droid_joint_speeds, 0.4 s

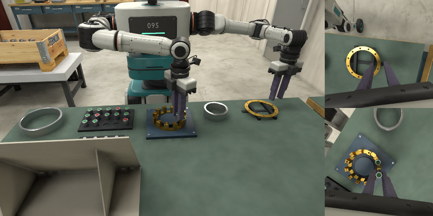R joints 95 -4 -96 78 -84 85 -40, 420 91 944, 0 0 -100, 85 53 0, 21. L joints 122 110 -116 111 82 -98 19, 277 546 928, 0 0 -100, -28 96 0, 34. Torso joints 379. Base. Camera 1078 24 1405, -84 1 -55, 2 100 -2

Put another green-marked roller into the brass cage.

[-0.04, -0.01, -0.03, 0.00, -0.03, -0.03, 0.00, 1.00, 0.00, 0.00, 0.00, 0.00, 0.00, 0.00, 0.00, 0.73, 0.000, 0.000, 0.000, 0.000]
